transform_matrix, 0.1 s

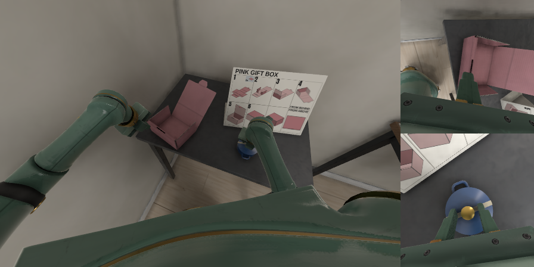R 380 -304 912, 28 -25 -93, -66 -75 1, 41. L 480 142 1023, 40 -15 -91, 55 -75 36, 0. Base. Camera 107 -13 1461, 56 -11 -82, -19 -98 0
right matrix: 0.700 -0.658 0.278 0.380 -0.606 -0.753 -0.255 -0.304 0.377 0.010 -0.926 0.912; gripper: 0.041
left matrix: 0.734 0.551 0.396 0.480 0.643 -0.752 -0.146 0.142 0.217 0.362 -0.906 1.023; gripper: 0.000
base: 0.000 0.000 0.000

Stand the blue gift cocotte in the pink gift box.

right matrix: 0.700 -0.658 0.278 0.380 -0.607 -0.753 -0.254 -0.304 0.376 0.009 -0.927 0.912
left gripper: 0.001
